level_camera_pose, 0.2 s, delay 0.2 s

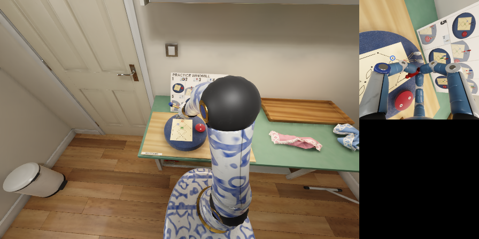R 21 572 540, -12 75 65, 79 -32 53, 11, tips 0 -14 132, 10 5 132, -12 8 133. Base. Head 0 50. Camera 1540, 0 77 64, 100 0 0
R505643385488575565579468553011t500500500i500500500m500500500 B500500500 E500500

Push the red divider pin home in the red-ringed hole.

R505643386486561578580460545000t500502498m502497498 E499500
